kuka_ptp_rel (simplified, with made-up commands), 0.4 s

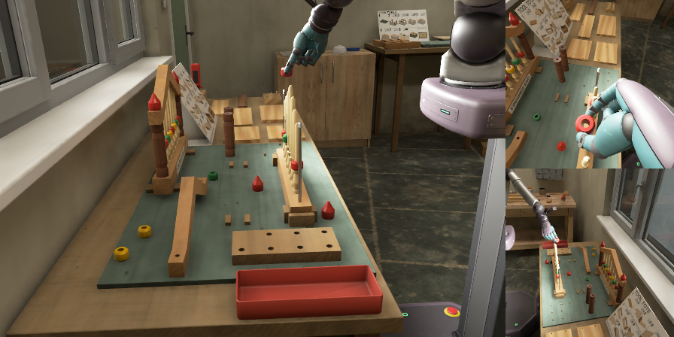R joints -58 36 -85 126 24 20 77, 458 -166 344, 52 2 -85, -17 -98 -13, 13, tips 15 27 124, 15 64 125, 6 45 63, -10 43 56, -22 42 51. Torso joints 731. Base. Camera 583 987 510, -2 -94 -35, -100 3 -3

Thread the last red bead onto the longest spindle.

PTP_REL {A1 0.51, A2 0.06, A3 0.67, A4 0.88, A5 0.39, A6 -1.19, A7 -0.12}
GRIP(0.0)
SET_thumb({thumb_x -1.0, thumb_y -7.1, thumb_z 2.0})
SET_index({index_x -1.0, index_y 7.2, index_z 2.5})
SET_middle({middle_x 0.0, middle_y 0.0, middle_z 1.6})
